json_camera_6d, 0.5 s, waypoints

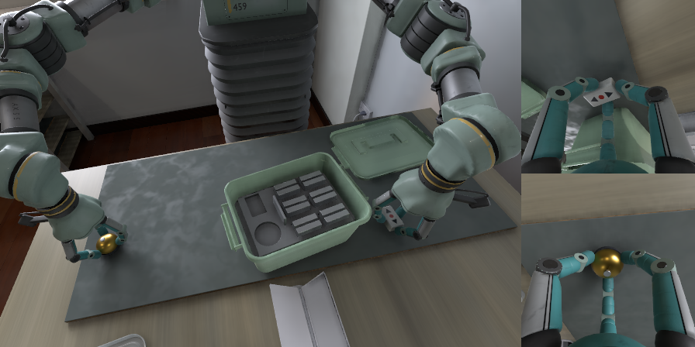R -348 153 584, 7 64 77, 41 -72 56, 41, tips 0 -30 146, 24 14 146, -24 14 146. L 279 98 540, -4 60 80, 27 78 -57, 30, tips 0 20 147, 21 -12 148, -20 -12 147. Base. Camera 554, -7 -64 -76
{"right": {"position": [-0.348, 0.153, 0.584], "rotation": [-0.910, -0.275, 0.311, 0.410, -0.718, 0.563], "gripper": 0.041, "thumb": [0.000, -0.030, 0.146], "index": [0.024, 0.014, 0.146], "middle": [-0.024, 0.014, 0.146]}, "left": {"position": [0.279, 0.098, 0.540], "rotation": [0.962, -0.196, 0.191, 0.271, 0.777, -0.568], "gripper": 0.030, "thumb": [0.000, 0.020, 0.147], "index": [0.021, -0.012, 0.148], "middle": [-0.020, -0.012, 0.147]}, "base": [0.000, 0.000, 0.000]}

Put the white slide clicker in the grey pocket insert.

{"right": {"position": [-0.348, 0.150, 0.582], "rotation": [-0.910, -0.275, 0.311, 0.410, -0.718, 0.563], "gripper": 0.026, "thumb": [0.000, -0.015, 0.141], "index": [0.007, 0.002, 0.138], "middle": [-0.006, 0.004, 0.137]}, "left": {"position": [0.268, 0.030, 0.470], "rotation": [0.962, -0.197, 0.191, 0.271, 0.778, -0.567], "gripper": 0.015, "thumb": [0.000, 0.016, 0.146], "index": [0.012, -0.009, 0.145], "middle": [-0.012, -0.010, 0.144]}, "base": [0.000, 0.000, 0.000]}
